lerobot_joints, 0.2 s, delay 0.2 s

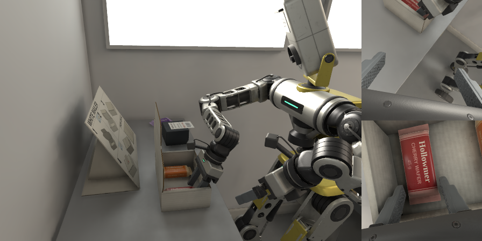R joints 77 0 -87 85 -131 90 87, 479 80 37, 46 -2 -89, -4 -100 1, 54. L joints 14 66 10 121 -77 89 -30, 374 270 167, 26 -59 -77, -92 -40 0, 110. Torso joints 413. Base. Camera 677 694 551, -21 -90 -39, -98 22 3
{"right_j1.pos": 76.7, "right_j2.pos": -0.3, "right_j3.pos": -87.3, "right_j4.pos": 85.2, "right_j5.pos": -130.6, "right_j6.pos": 90.4, "right_j7.pos": 86.6, "right_grip.pos": 49, "left_j1.pos": 13.8, "left_j2.pos": 65.8, "left_j3.pos": 9.7, "left_j4.pos": 121.4, "left_j5.pos": -77.1, "left_j6.pos": 88.7, "left_j7.pos": -30.4, "left_grip.pos": 100, "t1.pos": 413.2, "forward.pos": 0.0, "left.pos": 0.0, "turn_left.pos": 0.0}

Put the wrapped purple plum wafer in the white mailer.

{"right_j1.pos": 84.1, "right_j2.pos": 1.3, "right_j3.pos": -80.4, "right_j4.pos": 88.7, "right_j5.pos": -123.7, "right_j6.pos": 97.5, "right_j7.pos": 83.9, "right_grip.pos": 49, "left_j1.pos": 14.0, "left_j2.pos": 65.8, "left_j3.pos": 9.5, "left_j4.pos": 121.4, "left_j5.pos": -77.1, "left_j6.pos": 88.7, "left_j7.pos": -30.3, "left_grip.pos": 100, "t1.pos": 413.2, "forward.pos": 0.1, "left.pos": 0.0, "turn_left.pos": 0.0}
